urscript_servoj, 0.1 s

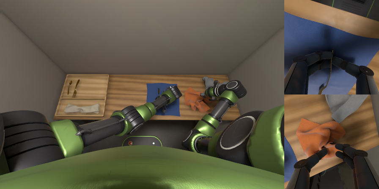R joints 42 1 104 33 -107 70, 422 -460 126, 14 -21 -97, -28 -95 17, 18, tips 0 -19 145, 12 17 147, -12 17 147. L joints -52 28 45 -18 -108 -29, 395 -135 7, 0 -3 -100, -16 99 -3, 0, tips 0 8 128, 12 -6 130, -12 -6 130. Torso joints 794. Base. Head 0 66. Camera 93 -3 916, 41 0 -91, 0 -100 0
servoj([0.7268, 0.0242, 1.8118, 0.5807, -1.8749, 1.2152]) # right
rq_move(218) # right
set_thumb([0.000, -0.019, 0.145]) # right
set_index([0.012, 0.017, 0.147]) # right
set_middle([-0.012, 0.017, 0.147]) # right
servoj([-0.9091, 0.4964, 0.7917, -0.3139, -1.8832, -0.5061]) # left
rq_move(255) # left
set_thumb([0.000, 0.008, 0.128]) # left
set_index([0.012, -0.006, 0.130]) # left
set_middle([-0.012, -0.006, 0.130]) # left
set_torso([0.794])
set_base([0.000, 0.000, 0.0000])
set_head([0.0009, 1.1495])

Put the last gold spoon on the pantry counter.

set_thumb([0.000, -0.018, 0.146]) # right
set_index([0.012, 0.017, 0.146]) # right
servoj([-0.9136, 0.5097, 0.7589, -0.3151, -1.8743, -0.4956]) # left
set_thumb([0.000, -0.001, 0.123]) # left
set_index([0.012, 0.001, 0.126]) # left
set_middle([-0.012, 0.002, 0.125]) # left
set_base([0.000, 0.000, -0.0003])
set_head([0.0020, 1.1493])
